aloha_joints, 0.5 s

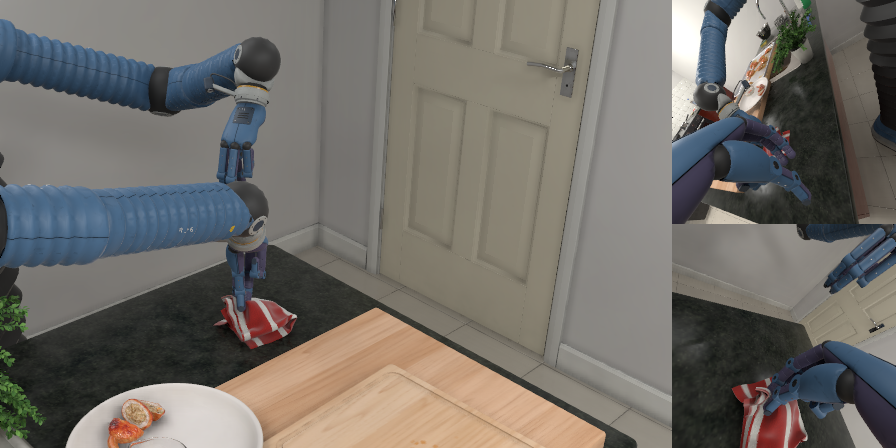R joints 95 46 -110 105 112 -44 -41, 660 -139 966, 0 -4 -100, 5 100 -4, 0, tips 14 28 144, 24 43 142, 7 43 142, -9 36 57. L joints 61 36 -52 108 94 -86 -36, 629 79 1086, 1 3 -100, 18 98 3, 42, tips 14 -13 144, 24 -70 143, 6 -70 142, -9 -32 71. Torso joints 469. Camera 818 -1485 1777, 0 90 -44, 100 2 3
[1.067, 0.632, -0.912, 1.882, 1.638, -1.508, -0.632, 0.36, 0.014, -0.013, 0.144, 0.024, -0.070, 0.143, 0.006, -0.070, 0.142, -0.009, -0.032, 0.071, 1.654, 0.811, -1.924, 1.835, 1.952, -0.765, -0.721, 0.00, 0.014, 0.028, 0.144, 0.024, 0.043, 0.142, 0.007, 0.043, 0.142, -0.009, 0.036, 0.057, 0.469]

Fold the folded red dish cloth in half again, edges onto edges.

[1.062, 0.633, -0.914, 1.882, 1.635, -1.505, -0.635, 0.36, 0.015, -0.012, 0.144, 0.024, -0.070, 0.143, 0.006, -0.069, 0.142, -0.009, -0.032, 0.071, 1.647, 0.805, -1.938, 1.831, 1.949, -0.748, -0.727, 0.00, 0.015, 0.043, 0.143, 0.021, 0.037, 0.139, 0.006, 0.037, 0.139, -0.009, 0.036, 0.057, 0.473]
